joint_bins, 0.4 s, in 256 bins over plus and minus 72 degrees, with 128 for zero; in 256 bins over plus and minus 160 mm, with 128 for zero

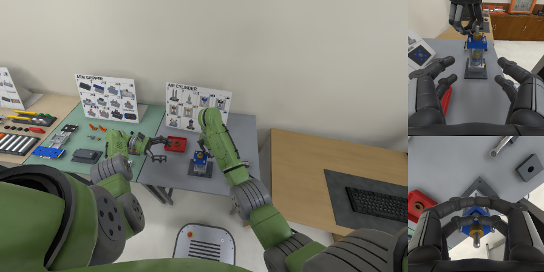R joints -30 4 56 46 130 134 -65, 495 44 152, 0 0 -100, -70 -71 0, 0, tips 18 -7 130, 18 4 130, -18 11 131, -18 -12 131. L joints 39 16 46 8 134 -165 41, 461 258 160, 0 -97 -26, -100 0 0, 72, tips 18 44 147, 18 -44 147, -18 -43 147, -18 44 146. Torso joints 809. Base. Camera 106 12 827, 58 8 -81, 14 -99 0

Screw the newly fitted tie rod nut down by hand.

128 126 123 137 124 134 169 0 128 129 128 128 126 126 128 126 126 128 130 126 128 128 128 128 128 128 128 145 128 128 128 128 128 128 128 128 128 128 128 128 128 128 128 128
